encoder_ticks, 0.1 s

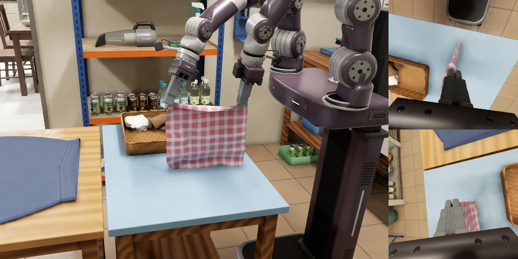R joints -27 15 55 48 -1 33 -152, 567 69 1049, 44 22 -87, 5 -97 -22, 2. L joints -15 7 7 132 20 29 -2, 340 79 1042, 7 -19 -98, 1 98 -19, 2. Torso joints 741. Base. Camera 756 1064 1398, -24 -89 -40, -97 25 3
1739,2218,2673,2592,2040,2421,314,2,1882,2127,2129,3549,2272,2373,2022,2,741,0,0,2048

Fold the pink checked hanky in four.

1707,2285,2651,2554,2048,2410,340,1,1960,2124,2167,3572,2314,2324,1896,0,741,0,0,2048
